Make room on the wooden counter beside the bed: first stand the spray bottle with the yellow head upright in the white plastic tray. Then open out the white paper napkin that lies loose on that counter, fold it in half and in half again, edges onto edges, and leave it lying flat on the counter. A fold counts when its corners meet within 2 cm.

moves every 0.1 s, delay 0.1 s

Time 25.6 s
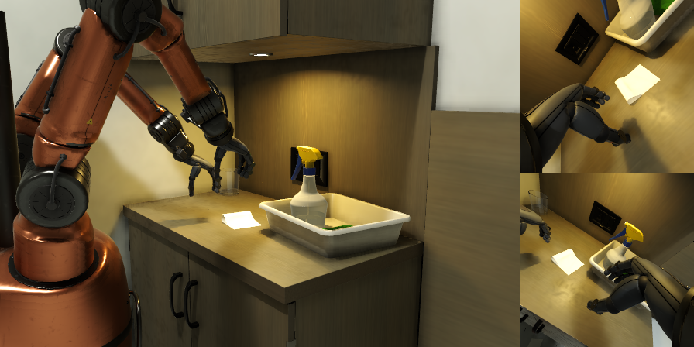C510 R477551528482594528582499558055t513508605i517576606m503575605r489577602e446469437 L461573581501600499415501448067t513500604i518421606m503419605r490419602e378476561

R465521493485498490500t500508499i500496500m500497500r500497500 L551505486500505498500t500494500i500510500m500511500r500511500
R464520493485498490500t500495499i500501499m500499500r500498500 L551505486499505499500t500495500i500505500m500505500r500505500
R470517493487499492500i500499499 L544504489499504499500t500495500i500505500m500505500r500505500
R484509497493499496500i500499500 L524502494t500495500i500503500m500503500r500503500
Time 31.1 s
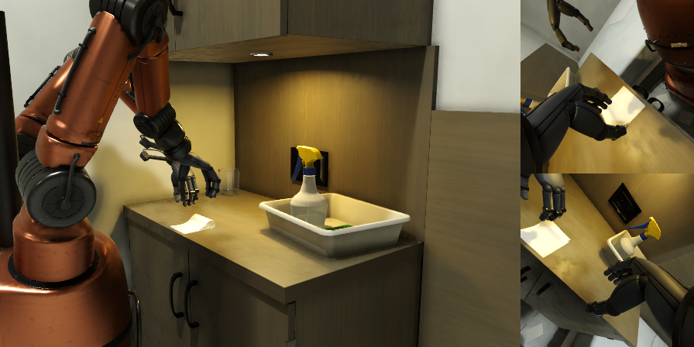C510 R459563526498600503580500560056t513505604i517574605m503573605r489574602e448469449 L442578581499600498441501581044t512489605i518432605m504432605r490432602e385484568

R482518537502500501500 L493491549501495499500
R481519536 L493490547501495499500
R481519536502500500500 L493492545502495500500
R482519537502500500500 L496495528501497500500
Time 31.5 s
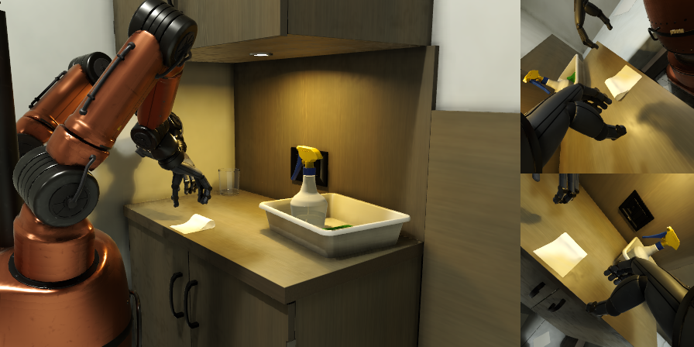C510 R452571543497600505580500560056t513505604i517574605m503574605r489574602e456477468 L439575603500600499436501576044t512489605i518432605m504432605r490432602e386490573

R483518537 L498498509
R483517537502500501500 L499499500
R484516535
R490510522
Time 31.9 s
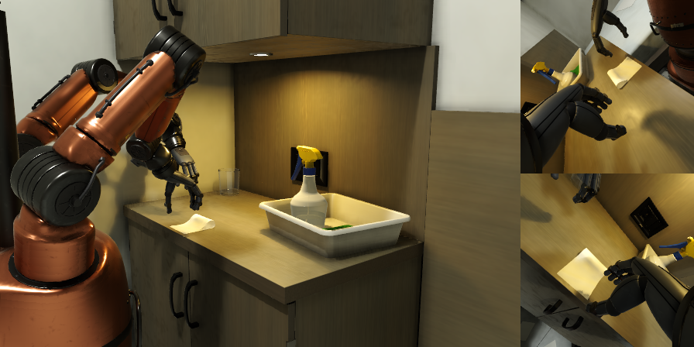C510 R444579559496600507580499560056t513505604i517574605m503574605r489574602e457487487 L438573610500600500434500575044t512489605i518432605m504432605r490432602e386492576

R497503507
hold
R500500499
hold
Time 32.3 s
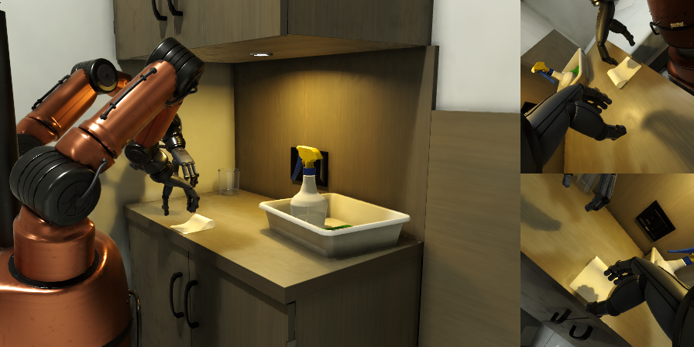C510 R442582565496600507580499560056t513505604i517574605m503574605r489574602e455490492 L438573610500600500434500575044t512489605i518432605m504432605r490432602e386492576

hold
hold
R500500500
hold
hold
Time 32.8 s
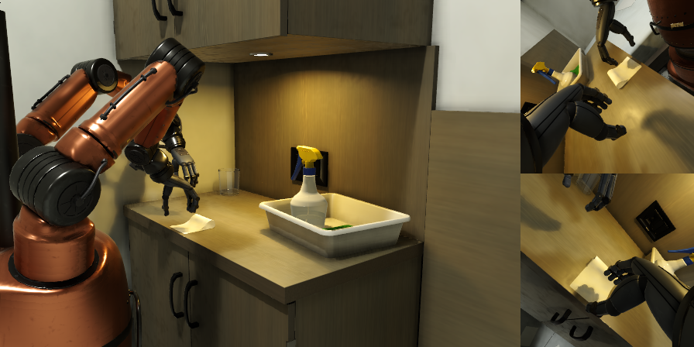C510 R442582565496600508580499560056t513505604i517574605m503574605r489574602e455491492 L438573610500600500434500575044t512489605i518432605m504432605r490432602e386492576

hold
R500513501
R501524503
R502521503
R502511502
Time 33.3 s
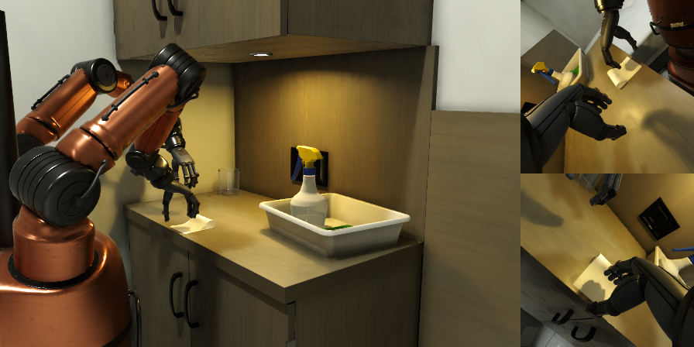C510 R442588566496600507580499560056t513505604i517574605m503574605r489574602e456494495 L438573610500600500434500575044t512489605i518432605m504432605r490432602e386492576

R504505502
R508501505
R510500507
R509499507
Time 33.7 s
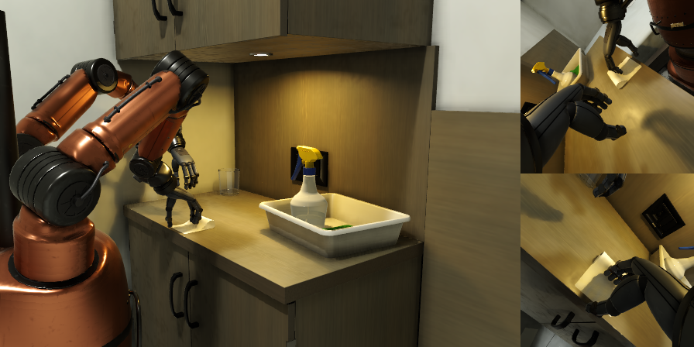C510 R444591567496600508580499560056t513505604i517574605m503574605r489574602e457496497 L438573610500600500434500575044t512489605i518432605m504432605r490432602e386492576

R508499506
R508499506501500499500
R505501503503501496500
R500502499506501493500
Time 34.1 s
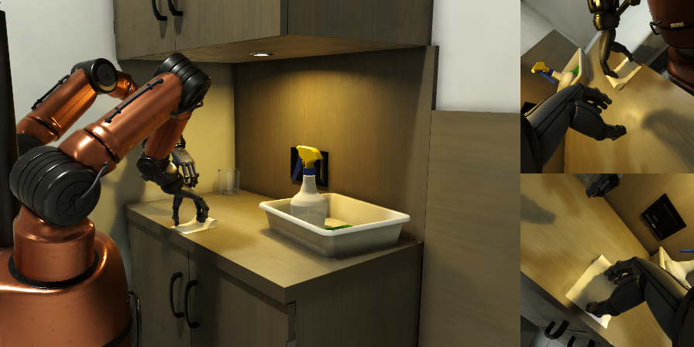C510 R448591570496600508580498560056t513505604i517574605m503574605r489574602e458498497 L438573610500600500434500575044t512489605i518432605m504432605r490432602e386492576

R497502498507501491500 L500500500
R498502499506501491500
R499501499504500494500
R500500500502500498500t500494500i500505500m500506500r500506500
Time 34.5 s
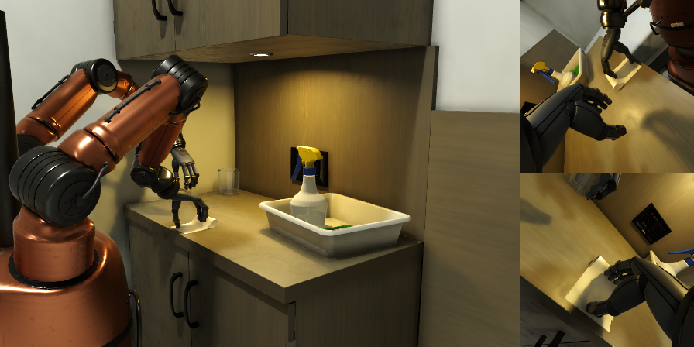C510 R448592570508598517580483558056t513505604i517574605m503574605r489574602e456499500 L438574610500600500434500575044t512489605i518432605m504432605r490432602e386492576

R502499501
R504498502t500493500i500505500
R505498503t500490499i500507500m500507500r500507500
R505499503t500494500
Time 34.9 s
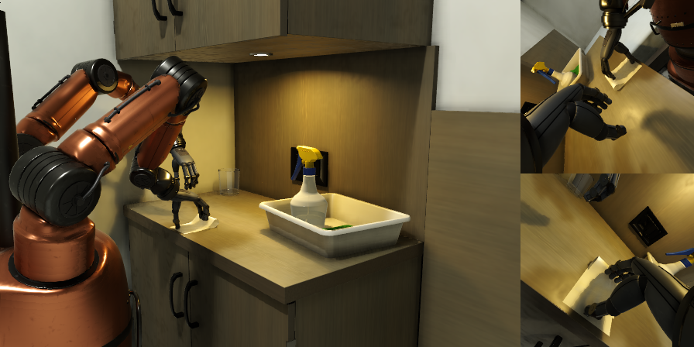C510 R449591571510598518579481558066t513500604i518579605m503579605r489580602e455499500 L438574610500600500434500575044t512489605i518432605m504432605r490432602e386493576

R504499503t500492499i500507499m500509500r500509500
R502497501t500503501i500499500m500499500r500499500
R492489493501500496500
R480483483502500491500t500508501i500493501r500495500
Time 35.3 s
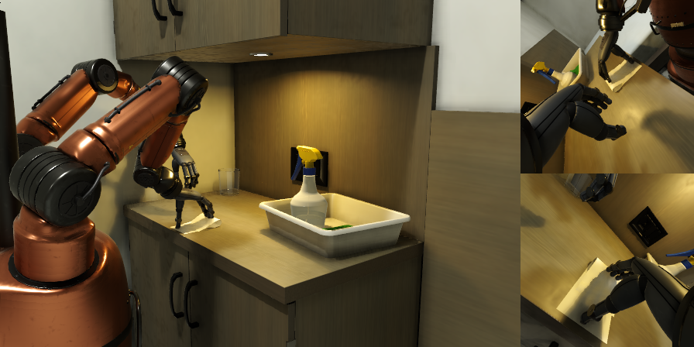C510 R451591572510598518580481558081t513491604i518585605m503586606r489587602e456499500 L438574610500600500434500575044t512489605i518432605m504432605r490432602e386493576

R468489473503501487500t500511500i500488500m500489500r500488500
R463498470503501485500i500489500m500489500r500488500
R476502480502500490500t500507499i500491499m500489499r500489500
R492501493t500506500m500495500
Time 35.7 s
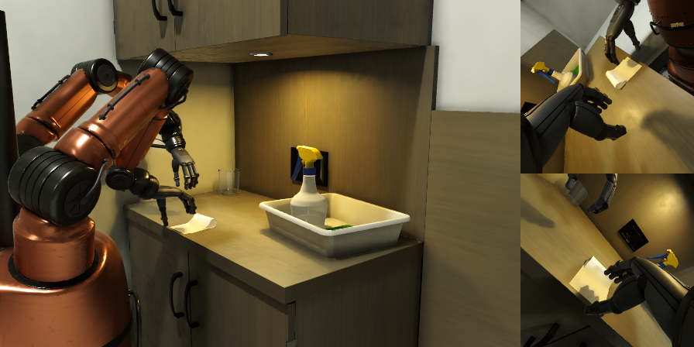C510 R439586562527594522575465556059t513503605i518574606m503575606r489575602e446495504 L438574610500600500434500575044t512489605i518432605m504432605r490432602e386493576

Rt500502500i500497500
Rt501516499i500490500m500494500
R501500501t500501500i500499501m500499500r500501500
R511501509499500506500i500503500m500501500
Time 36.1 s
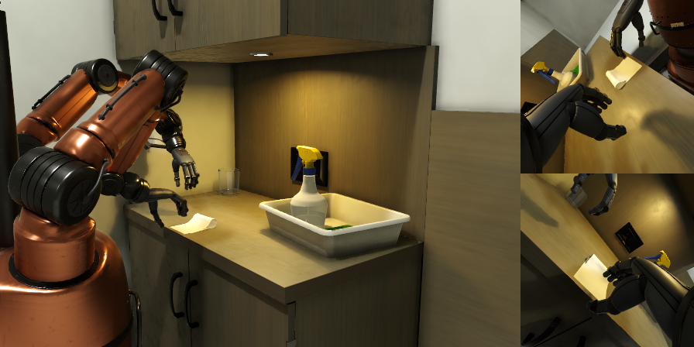C510 R437587560530593523574463556047t513509605i517568605m503570606r489570602e445495505 L438574610500600500434500575044t512489605i518432605m504432605r490432602e386493576

R522503518497500512500t499493500
R525505520497500514500
R520507516497499512500
R511509510498499508500
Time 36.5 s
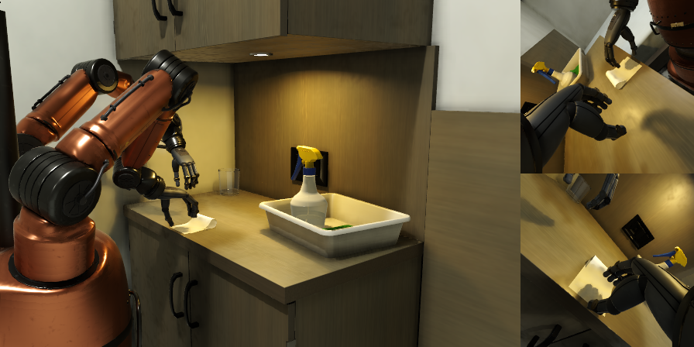C510 R444589566516597519579475557049t512509605i518570605m503570606r489571602e452496501 L438574610500600500434500575044t512489605i518432605m504432605r490432602e386492576

R503511504
R500508500
R500503500500500500500t500495500i500505500m500505500r500505500
R502502501t501494500
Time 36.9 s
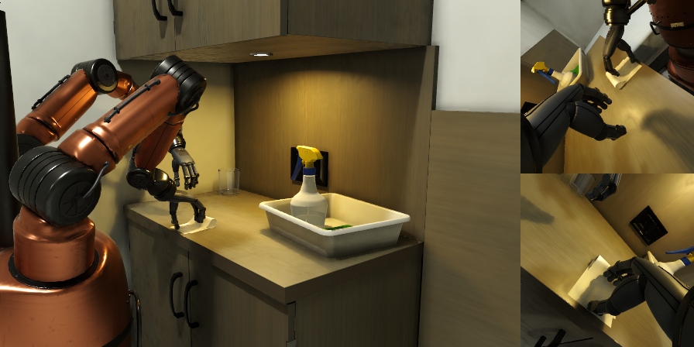C510 R447592569509598518580482558050t512508605i518571605m503570606r489571602e455498500 L438574610500600500434500575044t512489605i518432605m504432605r490432602e386492576

R504502502499500501500t501493500i500505500m500505500r500505500
R505502503t501487499i500507500m500508500r500507500
R505502503i500505500m500505500r500505500
R505501503t501484497i500510500m500510500r500509500
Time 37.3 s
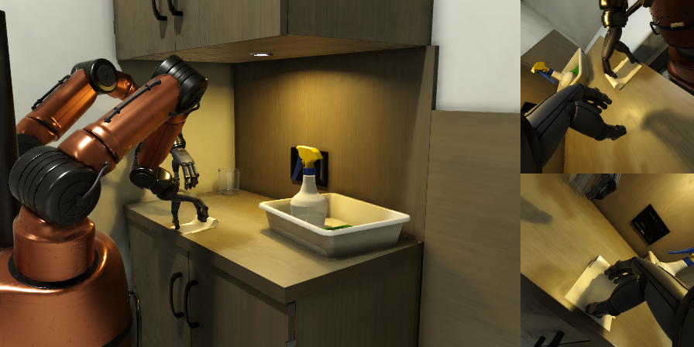C510 R448592570508598517580484558062t512502605i518577605m503577606r489577602e456499500 L438574610500600500434500575044t512489605i518432605m504432605r490432602e386493576

R504501503t501486497r500507500
R502501502t501489496
R499498500t500497499i500497500m500499499r500499499
R495490496501500497500t499513504m500498500r500495500
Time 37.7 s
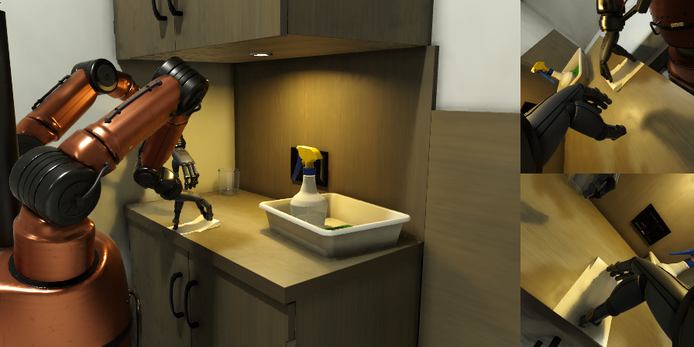C510 R450592571508598517580484558081t514486602i518586605m503586606r489586603e456499500 L438574610500600500434500575044t512489605i518432605m504432605r490432602e386493576

R490483491502500494500t499528505i500492502m500495500
R483488486503500492500t501542502i500486502m500491501
R479497482503501489500t500503500i500504499m500496500r500496500
R477503481503501488500t500500498i500499498m500489500r500489500
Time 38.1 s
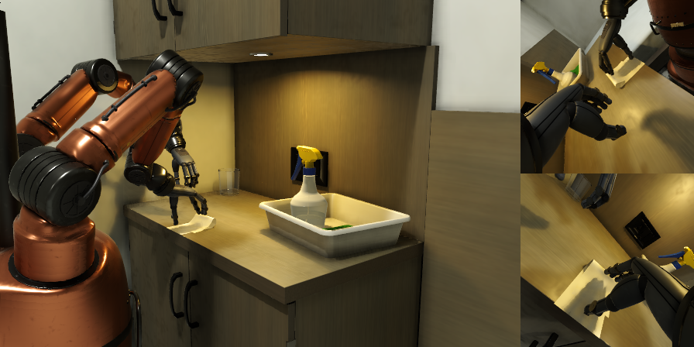C510 R446588568515597519578476558057t513509606i517576608m503581606r489582603e453495500 L438574610500600500434500575044t512489605i518432605m504432605r490432602e386492576

R477502483503500489500i500502497m500496499
R486501489502500493500t500496498i500496498m500496499r500496500
Rt500501500i500494499m500496500r500497500
R500500499t500513499i500496501m500494500
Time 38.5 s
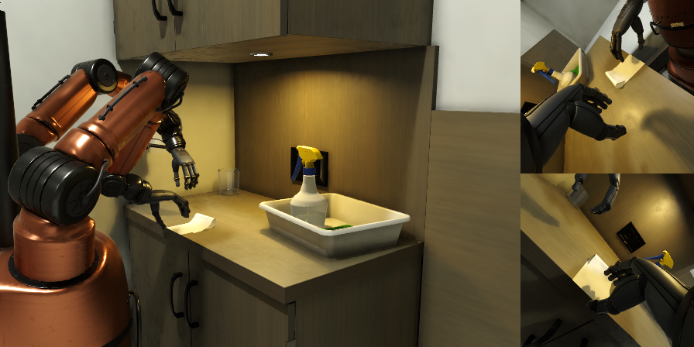C510 R438588561530593523574462556053t513508605i517575606m503573605r489572603e445496506 L438574610500600500434500575044t512489605i518432605m504432605r490432602e386493576

Rt500502500i500496500m500497500
Rt500511499i500494500m500497500
Rt500494500i500499499m500501500
R500500500i500502500m500500499
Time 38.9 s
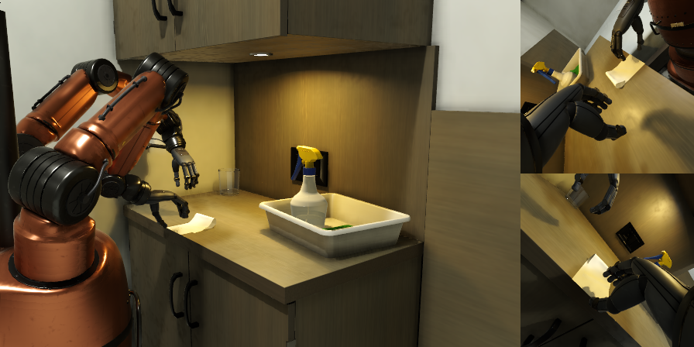C510 R438588561530593523574462556043t513514604i517569606m503569605r489571603e445496506 L438574610500600500434500575044t512489605i518432605m504432605r490432602e386493576

Rt500489501i499508501m500493498r500495499
Rt500485501i498514501m501478485r501479491
Rt500482499i496517498m501471470r502465471
Rt500484498i496513497m501476465r502469458
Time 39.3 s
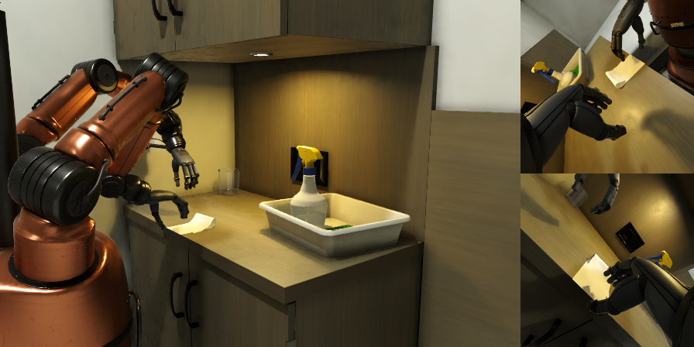C510 R438588561530593523574462556051t513505605i517576607m504561602r489564601e445497506 L438574610500600500434500575044t512489605i518432605m504432605r490432602e386492576

Rm501488474r502484463
Rr501497479
Rm501498494
Rm500500496
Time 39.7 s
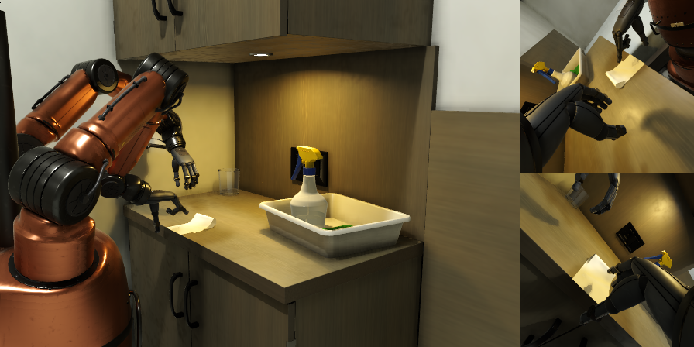C510 R438588561530593523574462556059t513490603i513585605m505537567r492534558e445497506 L438574610500600500434500575044t512489605i518432605m504432605r490432602e386492576

R497503499500500499500t500512501i500489500m500500497r500500499
R493509497501500497500
R494513498503500496500t500515501i500489500
R500515501503500497500t500512500i500491499
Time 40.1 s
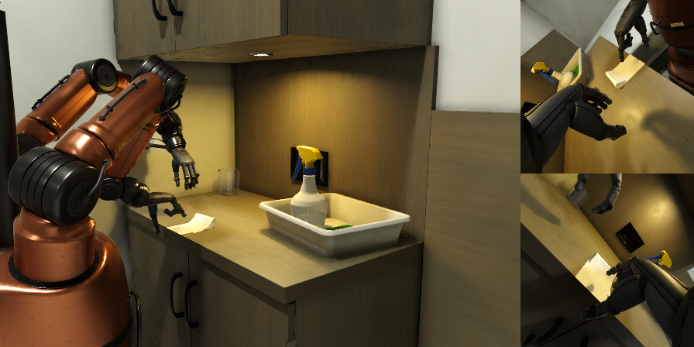C510 R437590561532592524573461556046t513498605i513577606m505537563r492534556e444498508 L438574610500600500434500575044t512489605i518432605m504432605r490432602e386492576

R503514503502501497500t500513500i500488500
R502511502502501497500t500502500i500498500
R500508500t500505500i500496500m500500498r500500498
Ri500497500m500500499r500500499
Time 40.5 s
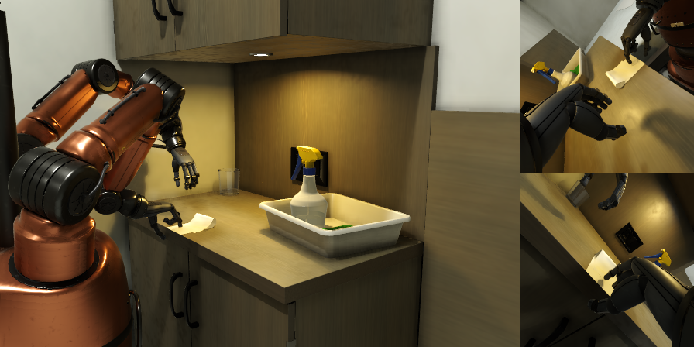C510 R437596561536589527572455553028t513511605i513566605m505537563r492534556e442505513 L438574610500600500434500575044t512489605i518432605m504432605r490432602e386492576

R500500500t500503500m500500501r500499500
Rt500504500m500500501r500500501
R499500499501500499500t500504500i500495500
R497501498503500496500t500504500i500495500
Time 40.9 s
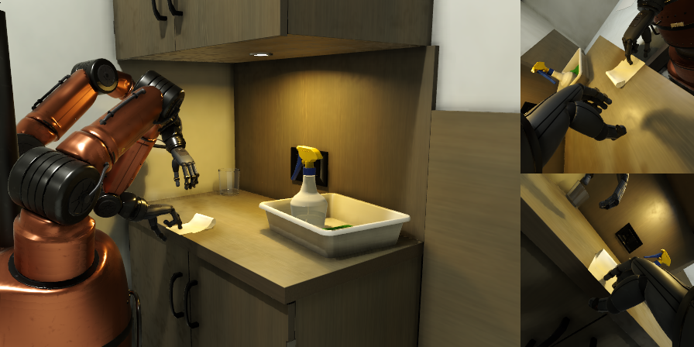C510 R437597562536589527571455553025t513513605i513565605m505536562r492533555e441505514 L438574610500600500434500575044t512489605i518432605m504432605r490432602e386492576

R495501497504500494500t500504500i500495500
R495501496505500493500t500504500i500494500
R496500497504499495500t500504500i500494500
R498500498t500504500i500495500
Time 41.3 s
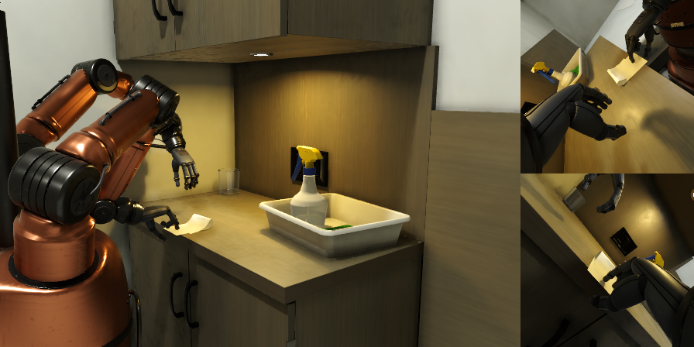C510 R436597561543584532568446550019t513517605i513561606m505536562r492534556e437508517 L438574610500600500434500575044t512489605i518432605m504432605r490432602e386493576

R500499499500500500500t500505500i501493500
R501497500498501502500t500505500
R502496501497500504500t500505500i501492499
R503497502497500504500t500504500i500493499
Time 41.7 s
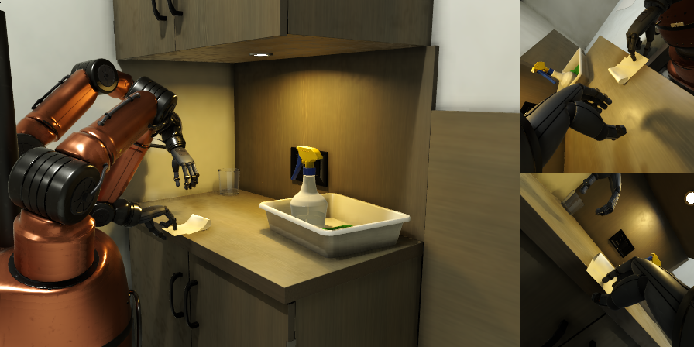C510 R435596560544584532567446550012t513522605i513558606m505536562r492534556e437508517 L438574610500600500434500575044t512489605i518432605m504432605r490432602e386493576

R503497502497500504500t499505500i500493500
R503497503497500505500t499505500i500494500
R502497502496500505500t500505500
R502498501497500505500t501504499i501494498
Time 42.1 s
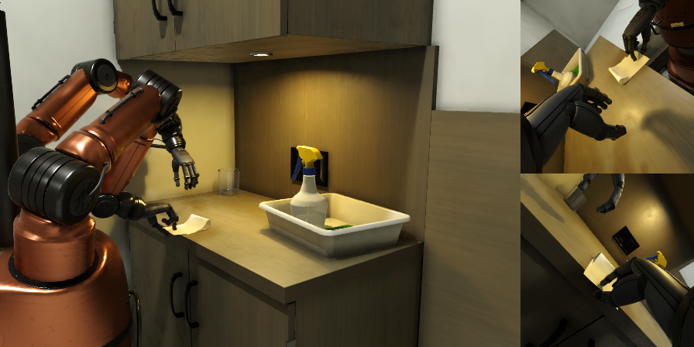C510 R436595561538588529570452553003t512528605i513550606m505536562r492534556e440505514 L438574610500600500434500575044t512489605i518432605m504432605r490432602e386492576

R500499501498500503500t501505498i501494498m500500498r500500498
Ri501494498m500500497
R500498500499500501500r500500497
R501496499m500500497
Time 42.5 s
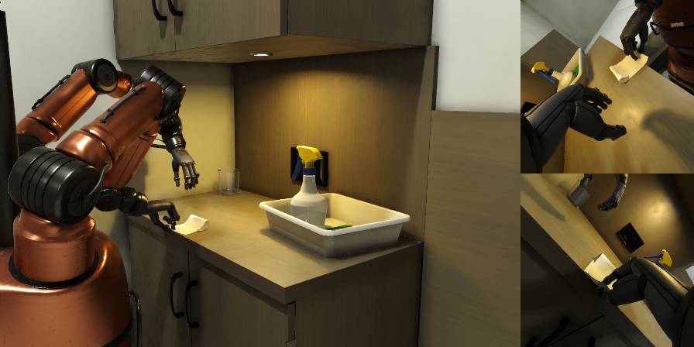C510 R437594562534591525572457554000t513533603i514545605m505537561r492534554e442503512 L438574610500600500434500575044t512489605i518432605m504432605r490432602e386493576

R502492499499500502500t500502500r500500498
R502487500498500503500m500500498r500501498
R501488501498500503500
R501494500
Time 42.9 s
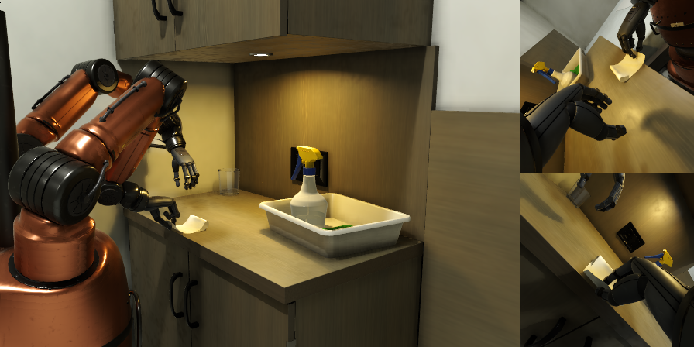C510 R437591561531592524574461555000t513532604i514544604m505537558r492534552e444499509 L438574610500600500434500575044t512489605i518432605m504432605r490432602e386493576

R500498500
hold
hold
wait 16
R507485505496500505500
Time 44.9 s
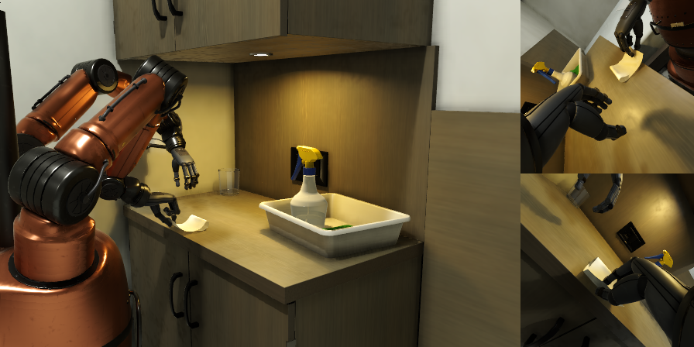C510 R437590562530593523574462556000t513532604i514544605m505537558r492535551e444498507 L438574610500600500434500575044t512489605i518432605m504432605r490432602e386492576

R514471511492500510500
R519467513491500512500
R522469515491500512500
R524473517492500511500
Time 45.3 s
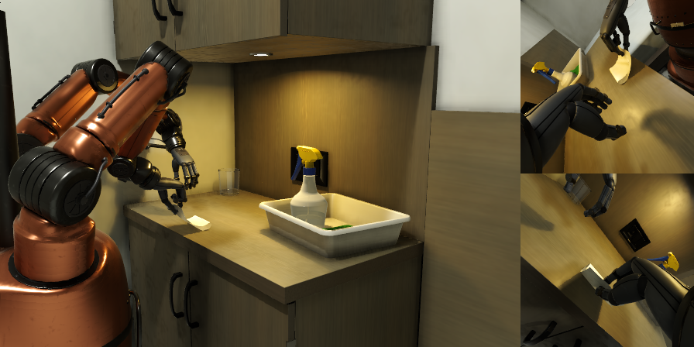C510 R442580565519597514578477558000t513532604i514544605m505537558r492535551e449490498 L438574610500600500434500575044t512489605i518432605m504432605r490432602e386492576

R527477518493499511500e516500485
R529482520492499511500e517508493
R528489519493500510500
R517495513496500506500
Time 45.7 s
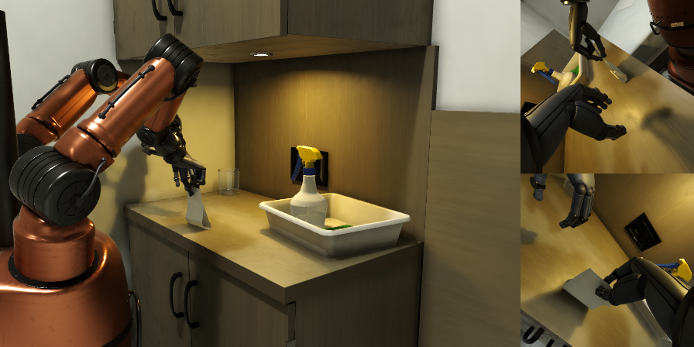C510 R453570573502600502580497560000t513532604i514544605m505537558r492535551e456490491 L438574610500600500434500575044t512489605i518432605m504432605r490432602e386492576

hold
R500499500
hold
hold
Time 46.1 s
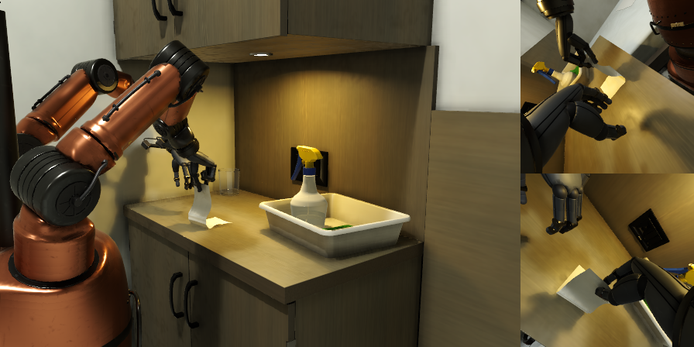C510 R457569576497600498580504560000t513532604i514544605m505537558r492535551e458492492 L438574610500600500434500575044t512489605i518432605m504432605r490432602e386492576

hold
hold
R487504491504500493500
R475510483509500487500
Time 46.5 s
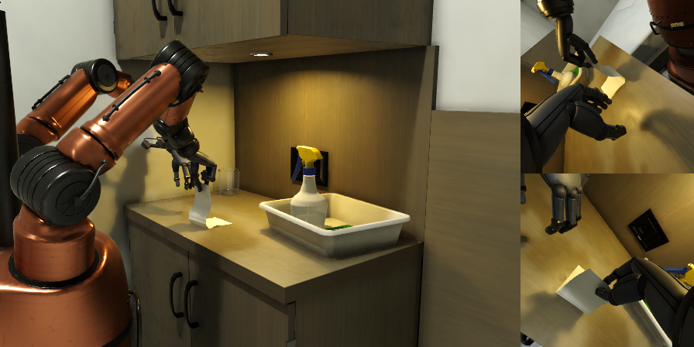C510 R457569576497600498580504560000t513532604i514544605m505537558r492535551e458492492 L438574610500600500434500575044t512489605i518432605m504432605r490432602e386492576

R470514479511500485500
R471518479511500485500
R472522480511500485500e483508522
R474524481511501486500
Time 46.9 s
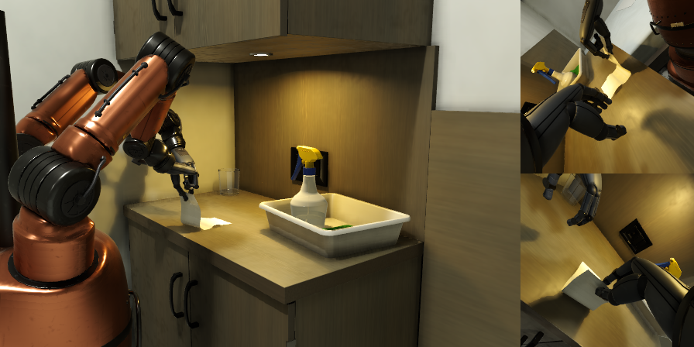C510 R447575568518598513578478559000t513532604i514544605m505537558r492535551e450488494 L438573610500600500434500575044t512489605i518432605m504432605r490432602e386492576

R477524482511501486500
R480523485511500486500
R485524489510500487500
R492524494508500489500
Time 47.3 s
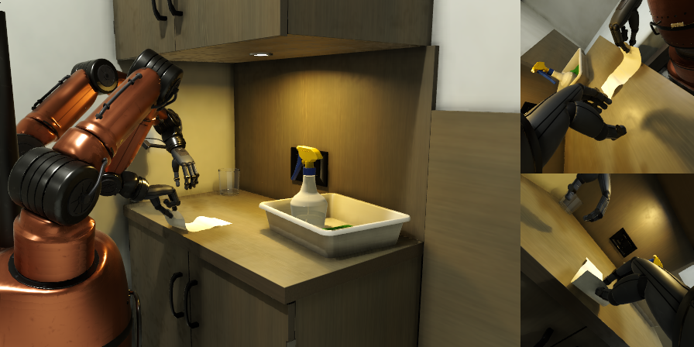C510 R437585561538588529570453553000t513532604i514544605m505537558r492535551e441496508 L438574610500600500434500575044t512489605i518432605m504432605r490432602e386493576

R500519500505500493500
R506513504
R505507503
hold
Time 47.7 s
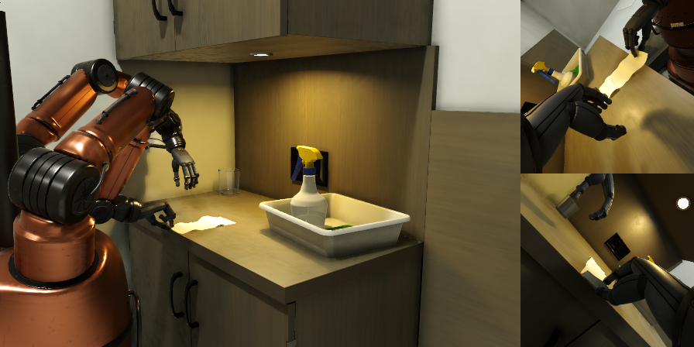C510 R436593561547581536565441549000t513532604i514544605m505537558r492535551e436506516 L438574610500600500434500575044t512489605i518432605m504432605r490432602e386493576

hold
hold
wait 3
R499501499t500501500i500499500
R498502498t500498500i500503500m500500502r500499502
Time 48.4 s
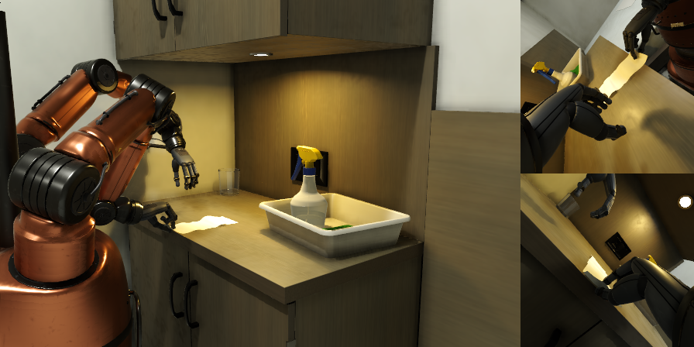C510 R437594561547581535565441549000t513532604i514544605m505537558r492535551e436507517 L438574610500600500434500575044t512489605i518432605m504432605r490432602e386493576

R496502497t500490501i499512501r500499504
R496502497499500501500t500488501i499514501r500499504
Rm500500502r500500503
Rm500500502
